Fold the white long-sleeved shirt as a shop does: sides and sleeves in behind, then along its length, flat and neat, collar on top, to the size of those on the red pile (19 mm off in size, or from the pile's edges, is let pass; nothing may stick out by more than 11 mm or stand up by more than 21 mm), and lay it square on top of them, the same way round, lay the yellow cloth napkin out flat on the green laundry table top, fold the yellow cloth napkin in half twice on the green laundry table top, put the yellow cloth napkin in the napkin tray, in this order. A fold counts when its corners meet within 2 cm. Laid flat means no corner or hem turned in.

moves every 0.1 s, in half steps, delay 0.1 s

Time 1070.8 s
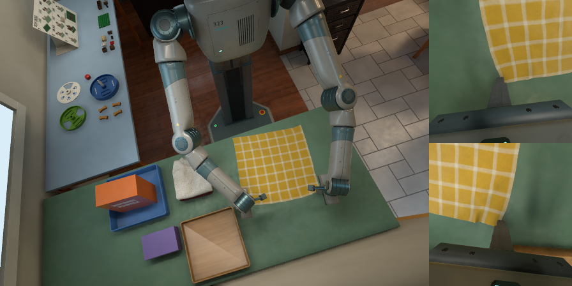C566 R487812290499599511513511401000e433717344 L578812304499600510487490599000e583710375

R498480506 L500478508500498502500
R500468508 L500466512
R498460512498500500500 L499460514
R495458518496500500500 L499460516498500500500
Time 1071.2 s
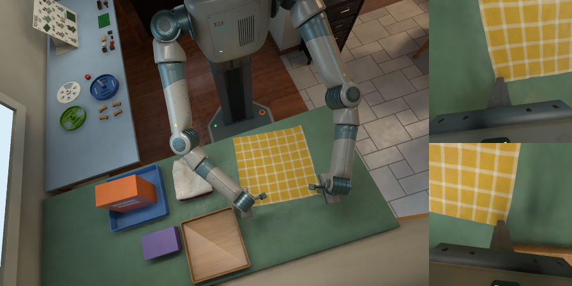C566 R487809291499599510514510401000e431717343 L578809305499600510486490599000e587710377

R495462520496500500500 L497464518496500500500
R495466524496500500500 L497466520496500500500
R497474518 L497474518
R497480514 L497480514498500500500
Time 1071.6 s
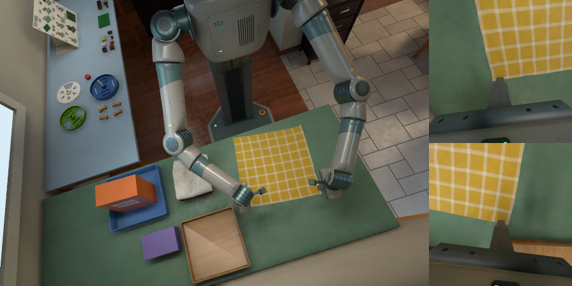C566 R487803294499600507513508401000e424717343 L578803307499600507486493599000e595709381

R498488508 L498488510
hold
hold
hold
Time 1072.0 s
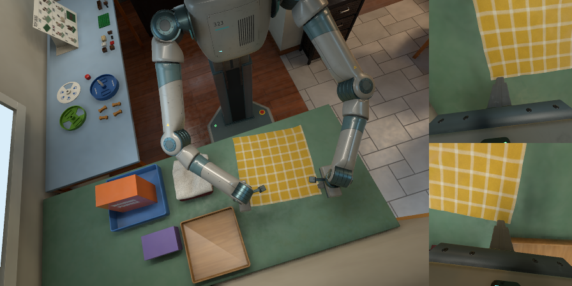C566 R486801295499600507513508401000e422717343 L578801308499600507486493599000e599708383

hold
hold
L498498502
L498498500
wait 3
R500500502498504500500 L500500502500496500500
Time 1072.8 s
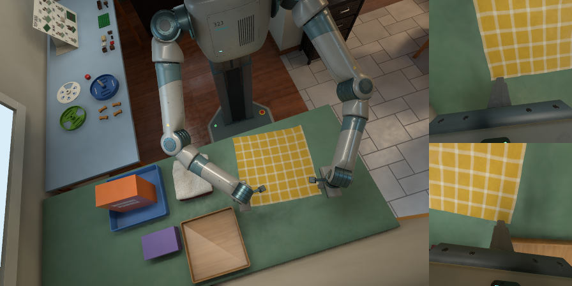C566 R486801295499600508513508401000e422717343 L578801308499600507486493599000e598708383

R500502502498510500514 L498502502498490500514
R500508500498520500508 L496506502498480498508
R502512498496528500500 L496508500496472498511
R502516498496534500500 L496512498496466498500
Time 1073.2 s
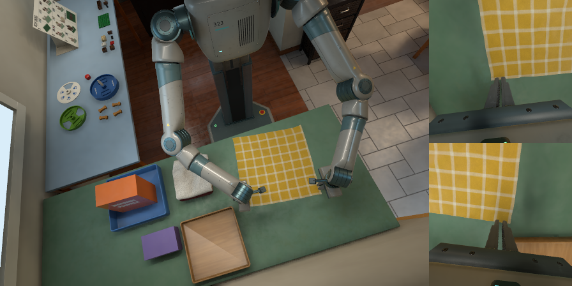C566 R486802295499600507506507400006e422718344 L577802308499600506478494597006e598709383

R502516498496538500510 L496512498496462498508
R502514496496540500500 L496514496496460498500
R504512496496540500507 L496514496496460498505
R504514496496540502500 L496514496496460498500
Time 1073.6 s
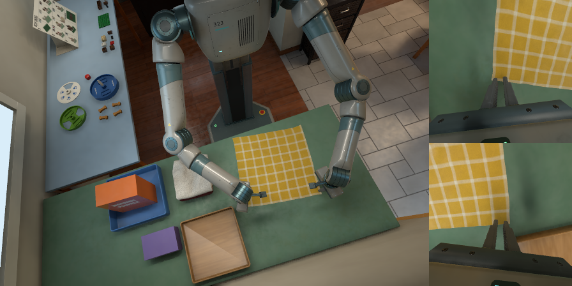C566 R487805294500600504483504402021e422720345 L577805307499600504457496590021e597711384

R502516496496540502505 L496512496496460498505
R502516496496540500500 L496510496496460498500e484504493
R504514496496538500505 L496510496496462498505
R504512496496538500500 L496510496496462498500
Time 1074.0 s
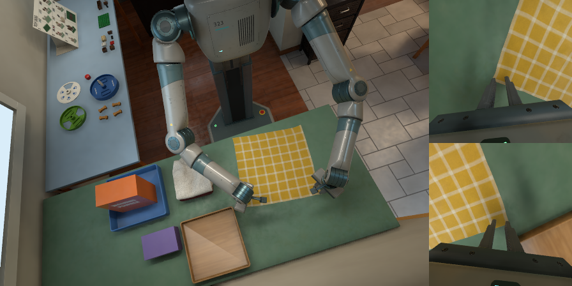C566 R488808293501600502460502409031e424722347 L576808306500600501436499577031e596713384

R504510494496536502500 L496510496498464498500
R502508496496530502500 L498508498498472498500
R502504498496520500500 L498504498498480500500
R500502500498510500500
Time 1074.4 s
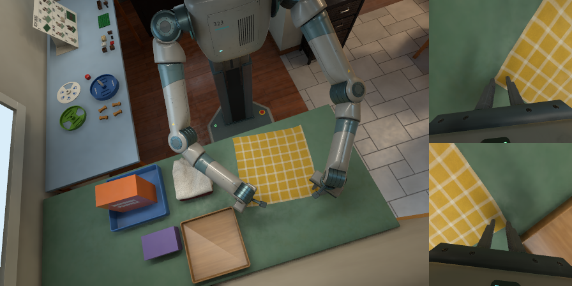C566 R488810292500600500442500419031e427724349 L576810305501600500422500563031e594714384

R500498500500504500504 L498498502498496500504
hold
R500498502500500500497 L500498502
L500498502500500500497
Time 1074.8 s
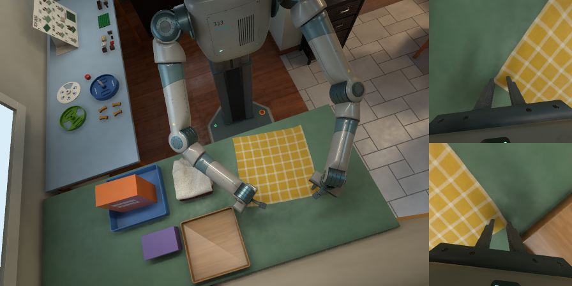C566 R488810291500600500440500420034e427724349 L576810305500600499420501560035e594714384

hold
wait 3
R498500502 L500500502
R500506502 L498508502
R500512504 L498514504
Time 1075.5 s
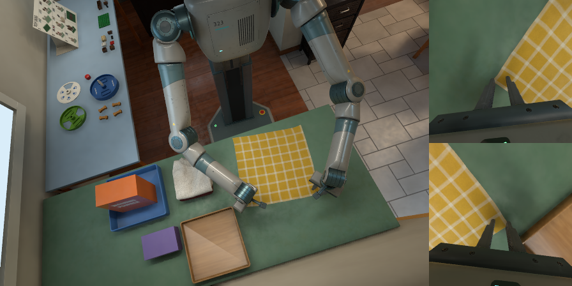C566 R489810292500600500440500420032e427724349 L576810305500600499420501560032e594714384

R500514504 L498518504
R498514502 L498516504
R498512502 L498512502
R498510502
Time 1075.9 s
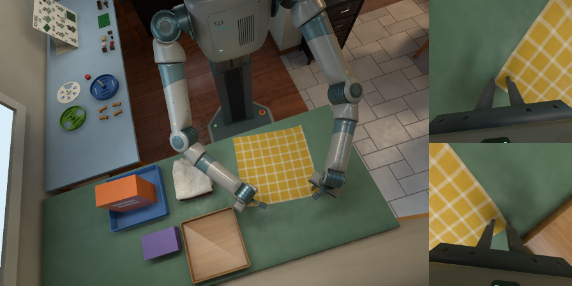C566 R489812292500600500440500420032e428724349 L576812305500600499420501560032e592715384

R498508502 L498510502
L498508502
R498506502
R500506504500500500495 L498506504500500500495
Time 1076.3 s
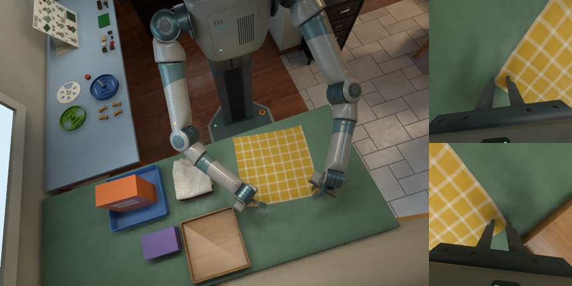C566 R489812292500600500440500420032e429724349 L576812305500600500420501560032e591715383

L496506504
R500504506500500500492 L496504506500500500497
R500504506
R500506506500500500497 L496504508500500500495
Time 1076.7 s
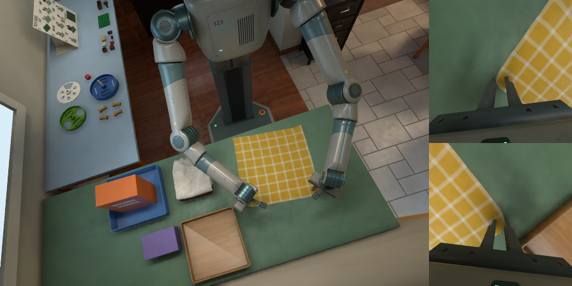C566 R489812292500600500440500420022e429725349 L576812305500600500420501560024e591715384

R502506508 L494506508
R502504508500500500497 L494504508500500500497
R502504508 L494506508
R500506508500500500496 L494506508500500500496
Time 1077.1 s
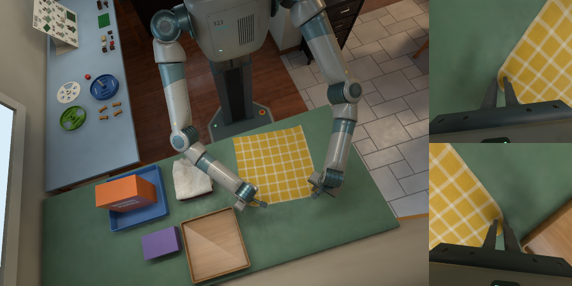C566 R490812292500600500440500420017e428725349 L575812305501600499420501560017e592715384

R500506508 L494506510
R500504508500502500497 L494506508500500500497
R502506508 L494506508
R502506508500500500497 L494506508500500500497
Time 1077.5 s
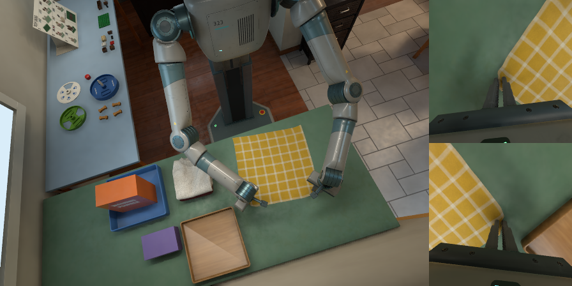C566 R490812293500600499439500420010e428725350 L574812306501600499420501560010e592716385

L494504510
R502504508500500500497 L494506508500500500497
L494506508
R502506508 L494506508
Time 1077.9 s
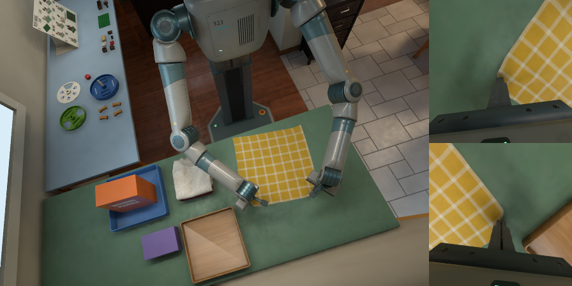C566 R491812294500600499440499420002e428725350 L574812306501600499420501560000e593716385

R502506508
L496504508
R500506508 L496506508
hold
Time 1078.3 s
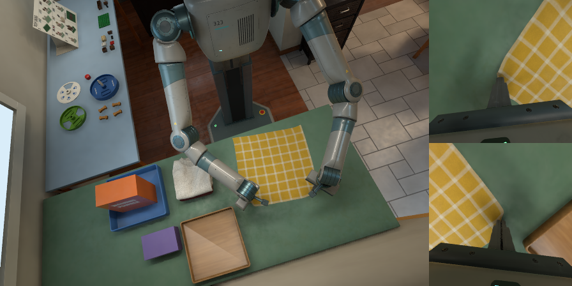C566 R491812294500600499439499420002e428726350 L573812307501600499420501560000e593716385

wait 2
R498502504 L498504506
R498500504 L498500504502500500500
R498494502502500500500 L500496504
R498488502 L500490504
R500482502 L500484504502500502500
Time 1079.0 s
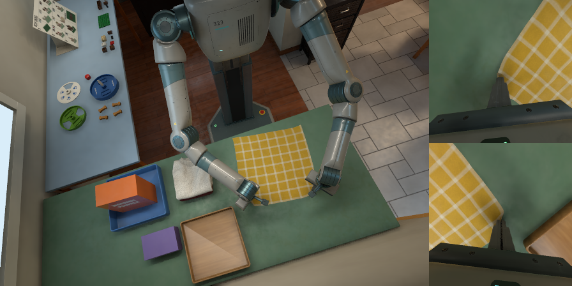C566 R491812294500600499439500420002e428726350 L573812307501600500420501560000e593716385

R500478504502500500500 L500478504
R500482504 L500480504
R498486502 L500486504
hold
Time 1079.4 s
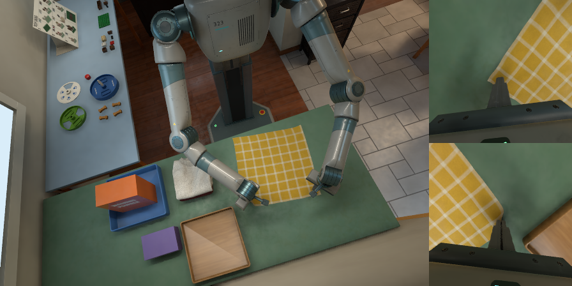C566 R491809295500600501440500420002e428725350 L573810307500600500420500560000e594715386

hold
R500498502
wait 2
L498498500500500500517
L498498498500500500533
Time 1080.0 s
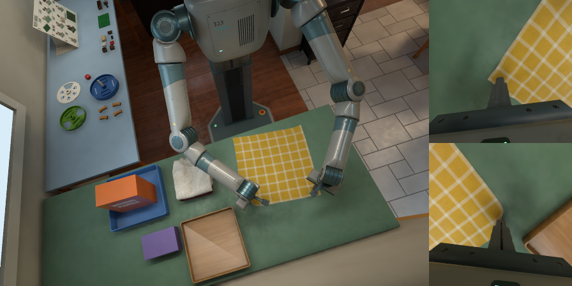C566 R491808295500600501440501420002e428725349 L573809307500600500420500560000e595715386

L500500496
L500502498498498498520
L500502498
L500502498
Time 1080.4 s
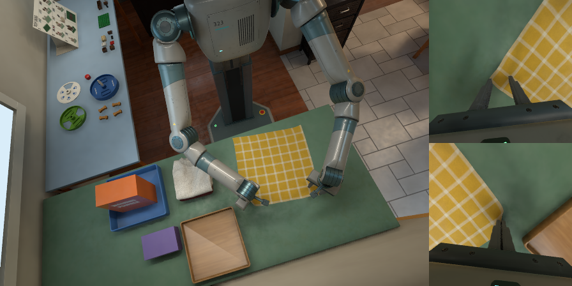C566 R491809295500600501440501420002e428725349 L573809306500600500420500560051e594715385

hold
hold
hold
hold
L500504502
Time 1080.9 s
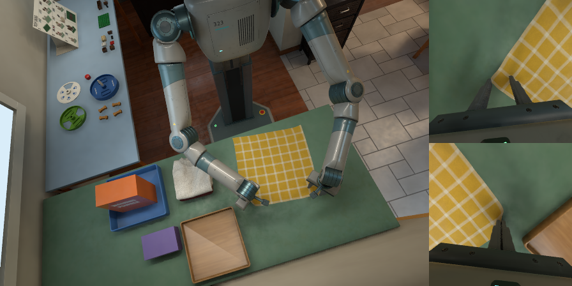C566 R491809295500600501440501420002e428725349 L573810306501600500420501560050e593715385

L502512502
L502518502
L500518502
L498512502
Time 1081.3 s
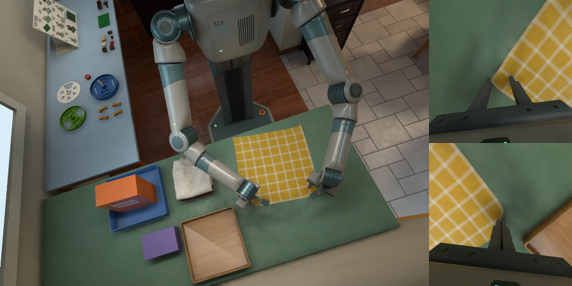C566 R491809295500600501440500420002e428725349 L574812306501600500420501560050e592716385

L500510504
L500508502
L500506504500500500493
L498504504
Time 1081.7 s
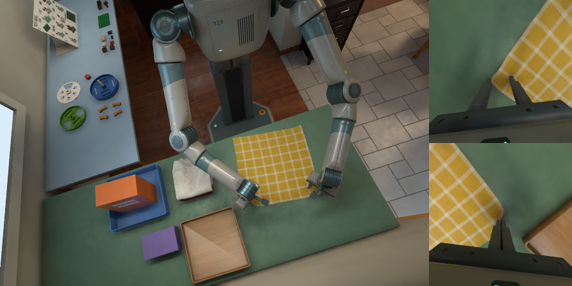C566 R491808295500600501440500420002e428725349 L574812306501600500420501560050e591716384

L498504506500500500497
L496504506
L496504506500500500494
L496504506
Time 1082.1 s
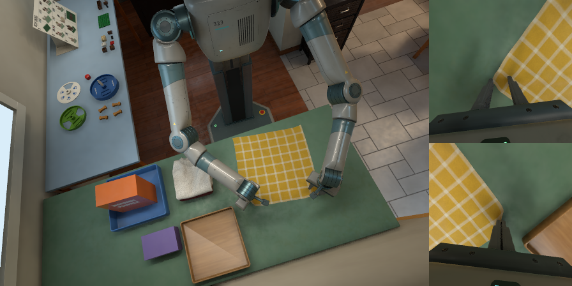C566 R491809295500600501440501420002e428725349 L574812306500600500420501560036e592716385

L496504506500500500497
L496502508
L496504508500500500495
hold
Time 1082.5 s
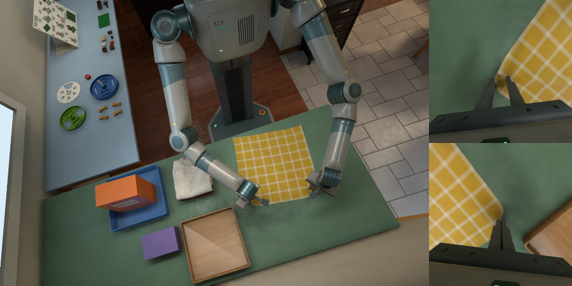C566 R491809295500600501440501420002e428725349 L573812306500600500420501560028e592716385

L496504506500500500496
hold
L496502506500500500495
L496504508
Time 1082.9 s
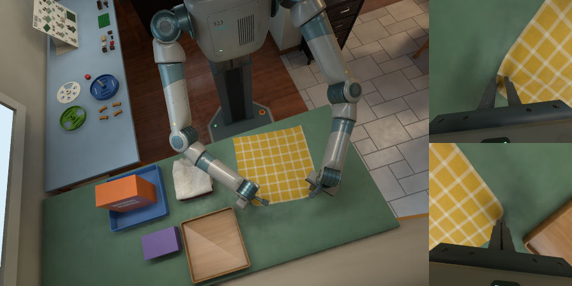C566 R491808295500600501440500420002e428725349 L573812306500600499420501560020e592716385

L496504506500500500496
L496504506
L496504506502500500495
L496502508
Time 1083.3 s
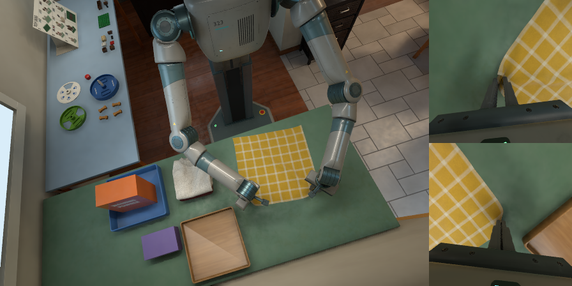C566 R491808295500600501440501420002e428725349 L572812307500600499420501560012e592717385

L496504506500502500497
L496504506
L496504506500500500497
hold
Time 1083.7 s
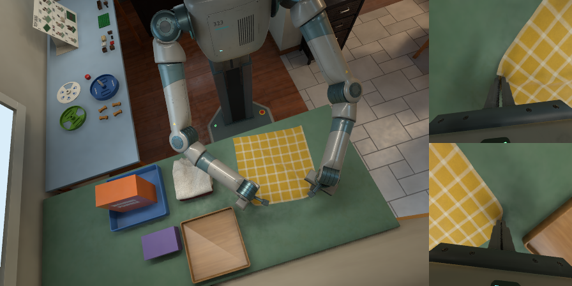C566 R491809295500600501440501420002e428725349 L572812307500600499420501560002e592717386

L496504506
L496504508
hold
hold
L498504506
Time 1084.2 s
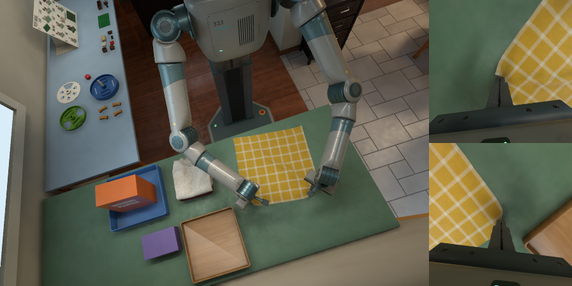C566 R491809295500600501440501420002e428725349 L571812307500600500420501560002e593717386

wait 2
R498494502 L498494506500502500500
R498488504500496498500 L498484508500504500500
R498474508498490498500 L498464512502510500500
R497462514498484500500 L495446516502518500500
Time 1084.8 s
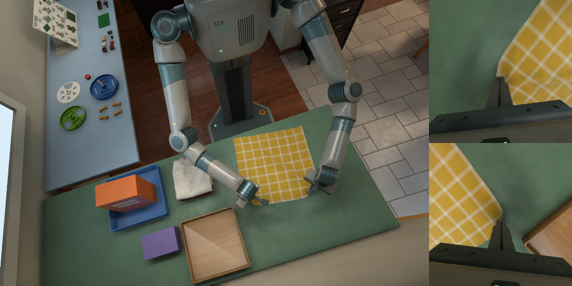C566 R491808295500600501440501420002e427725349 L571812308500600500420501561002e593717386

R497450524500476500500 L493440522500526500500
R495442530500468500500 L493442528500534500500
R493440536498464500500 L497448530498536498500
R488444542496466500500 L497452532498534498500
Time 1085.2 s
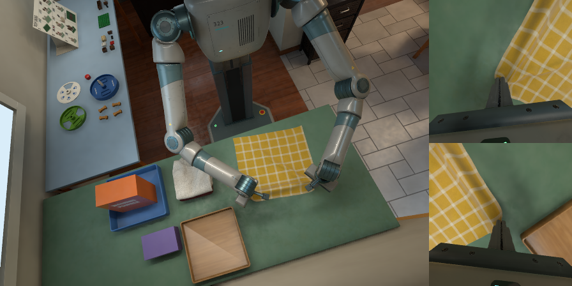C566 R491800298501600500451500413002e422723349 L570803311501600500430501571002e600714389

R490448546496468500500 L495456538496530498500
R490452550494470502500 L494454546494528500500
R494454554494472502500 L494456552492528500500
R494456560492472502500 L494456556492528498500
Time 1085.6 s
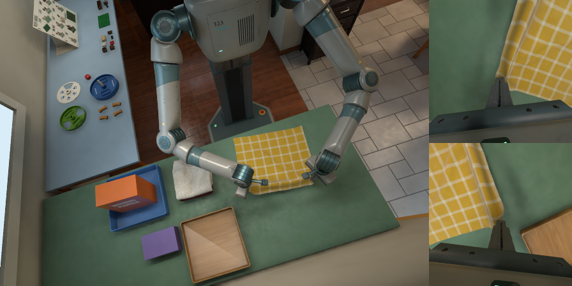C566 R489791305501600496469497405002e414722348 L569795317502600497445504583002e608711393

R492460562492472500500 L492462558492528498500
R490462564492472500500 L490466558492528498500
R490466564490474502500 L488470560490528498500
R492470564488474502500 L490470560488526496500
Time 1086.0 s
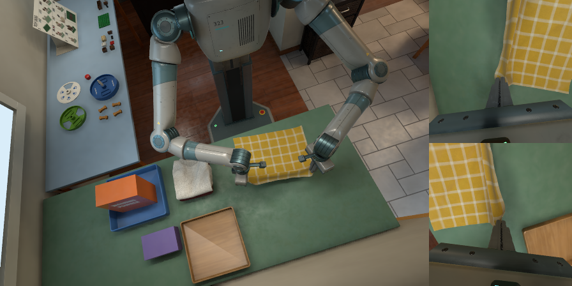C566 R488784315502600491486491401002e407722350 L568788327502600491460509591002e617709401

R494472562486476501500 L492472564488526496500
R494474564486476501500 L492476566488524494500e538486541
R494478566486476503500 L490480566488524494500
R492484566486474503500 L490484562486524495500
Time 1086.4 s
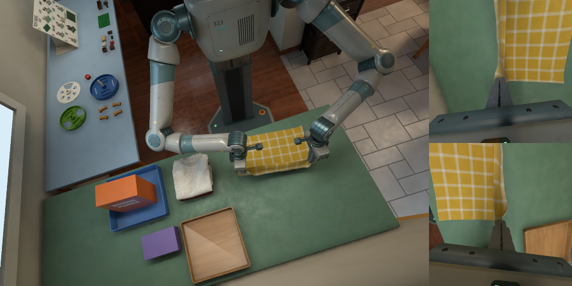C566 R487779326503598483501483402002e402722351 L567783337503598483475517595002e624707409

R492492564484474501500 L490490560484526495500
R492498560482476499500 L492498558482524497500
R490508560480478497500 L490508560480524499500
R490516560478478495500e467512527 L488518562478522499500
